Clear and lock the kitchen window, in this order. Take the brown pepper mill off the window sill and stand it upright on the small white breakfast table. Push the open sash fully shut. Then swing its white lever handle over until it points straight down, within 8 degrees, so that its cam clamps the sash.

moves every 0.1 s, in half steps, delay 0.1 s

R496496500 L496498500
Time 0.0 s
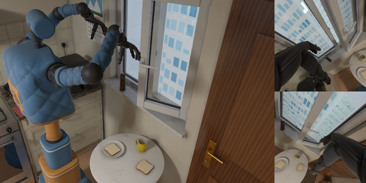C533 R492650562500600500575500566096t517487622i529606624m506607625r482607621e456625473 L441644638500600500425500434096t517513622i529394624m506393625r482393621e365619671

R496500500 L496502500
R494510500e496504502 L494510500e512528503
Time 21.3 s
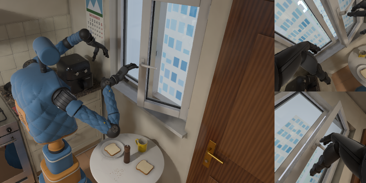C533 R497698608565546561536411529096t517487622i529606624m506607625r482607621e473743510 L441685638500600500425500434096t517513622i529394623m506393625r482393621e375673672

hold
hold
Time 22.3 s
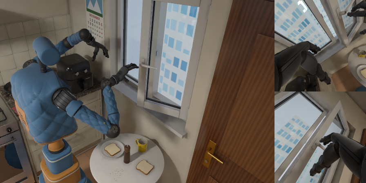C533 R497698608565546561536411529096t517488622i529606624m506607625r482607621e473743510 L441685638500600500425500434096t517513622i529394623m506393625r482393621e375673672

Rt556550492i503526485m500522494r499510496
Rt556578472i504533477m500536484r498520491
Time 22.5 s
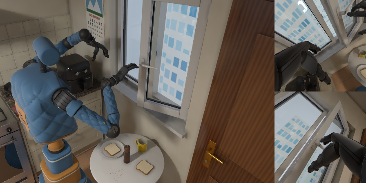C533 R497698608565546560536411529093t547505624i530615620m506616623r482610620e473743510 L441685638500600500425500434096t517513622i529394623m506393625r482393621e375673672

Rt522589455i503529476m500535480r497531481
Rt488572459i502517483m500518488r498523484
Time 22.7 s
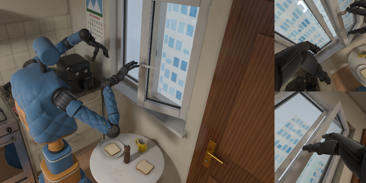C533 R497698608565546560536411529061t583561598i532635605m506642611r480628612e473743510 L441685638500600500425500434096t517513622i529394623m506393625r482393621e375673672

Rt476541476i501507492m500508493r499513488
Rm500505495
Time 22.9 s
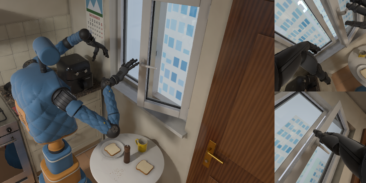C533 R497698608565546561536411529030t567598576i533641599m506648606r479639603e473743510 L441685638500600500425500434096t517513622i529394623m506393625r482393621e375673672

Rt491505498i500502498r499505494
R502498506i500501499
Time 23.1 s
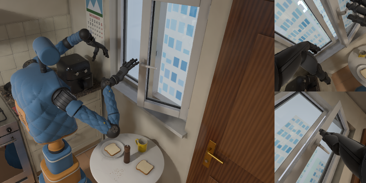C533 R497698608565546561536411529027t560602574i533640600m506652602r478641600e473743510 L441685638500600500425500434096t517513622i529394623m506393625r482393621e375673672

R515498517
R528496528i500501498
